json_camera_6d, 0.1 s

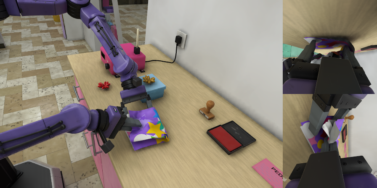R -18 107 626, 77 19 61, 49 -79 -37, 6. L -2 97 682, 28 96 -6, 95 -27 14, 82. Camera 517, 7 -79 -60
{"right": {"position": [-0.018, 0.107, 0.626], "rotation": [-0.414, -0.578, 0.703, 0.485, -0.794, -0.367], "gripper": 0.006}, "left": {"position": [-0.002, 0.097, 0.682], "rotation": [-0.121, 0.100, 0.988, 0.952, -0.270, 0.144], "gripper": 0.082}}

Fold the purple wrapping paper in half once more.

{"right": {"position": [-0.018, 0.112, 0.628], "rotation": [-0.366, -0.589, 0.721, 0.511, -0.774, -0.374], "gripper": 0.000}, "left": {"position": [-0.005, 0.101, 0.685], "rotation": [-0.112, 0.092, 0.989, 0.952, -0.274, 0.133], "gripper": 0.075}}
